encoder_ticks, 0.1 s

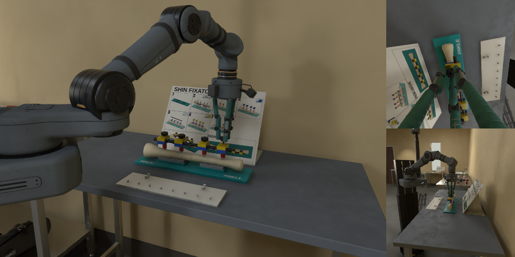R joints 15 -39 50 62 -23 82 -163, 640 153 988, -1 0 -100, -27 -96 0, 24. Torso joints 799. Base. Camera 109 -679 1273, 43 87 -26, 90 -44 2
2221,1599,2614,2748,1783,2978,190,24,799,0,0,2048

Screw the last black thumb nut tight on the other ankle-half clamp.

2223,1597,2618,2750,1786,2970,193,14,799,0,0,2048
